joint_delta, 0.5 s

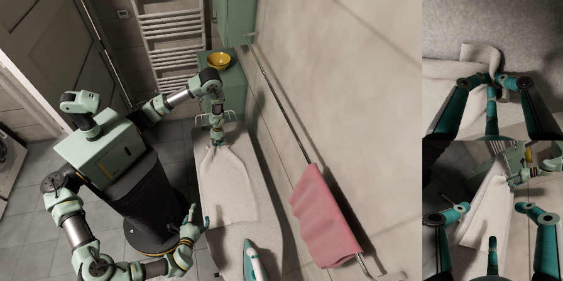R joints 91 20 -125 78 -15 61 102, 464 53 1002, -39 82 -43, 60 58 56, 90, tips 0 -53 147, 45 26 147, -46 27 147. L joints 129 38 146 120 85 8 -2, 275 499 905, 0 0 -100, -71 71 0, 5, tips 0 10 145, 6 -5 145, -11 -9 142. Torso joints 439. Camera 746 -144 2005, -38 47 -80, 81 58 -4

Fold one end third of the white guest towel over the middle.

R499500500499500501499501t500500500i500500500m500500500 L485414481517443572575511t500478485i472518476m519514486
